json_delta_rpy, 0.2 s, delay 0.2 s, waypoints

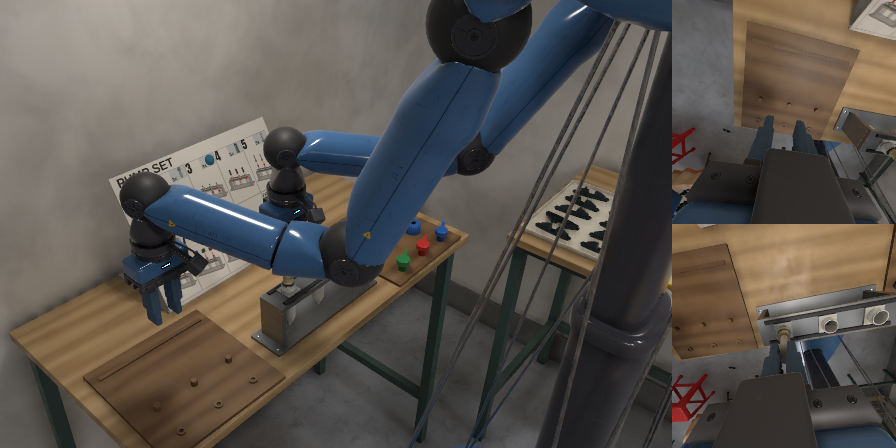R 432 167 990, 0 0 -100, 0 -100 0, 11. L 481 412 983, 0 0 -100, 0 -100 0, 30. Base. Camera -261 859 1710, 53 -64 -55, -76 -65 2

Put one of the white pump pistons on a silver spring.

{"right": {"position": {"x": -0.4, "y": 0.1, "z": -3.7}, "rotation": {"roll": -0.1, "pitch": 0.1, "yaw": 0.1}, "grip": 0.10}, "left": {"rotation": {"roll": 0.2, "pitch": -0.2, "yaw": 0.0}}, "base": {"forward": -0.1, "left": -0.5, "turn_left": 0.0}}
